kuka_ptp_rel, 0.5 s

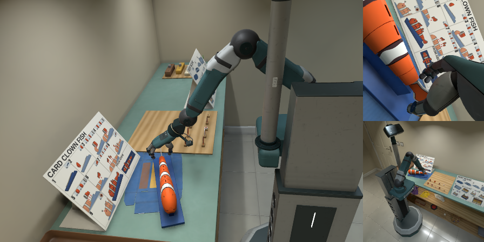R joints -93 43 105 -13 -25, 33 614 900, 25 19 -95, -38 92 8, 58, tips 15 9 125, 24 82 126, 7 84 125. Torso joints 673. Base. Camera -859 292 1637, 83 20 -52, 17 -98 -9

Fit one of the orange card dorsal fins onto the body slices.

PTP_REL {A1 -0.01, A2 -1.98, A3 0.42, A4 1.54, A5 0.00}
GRIP(62.6)
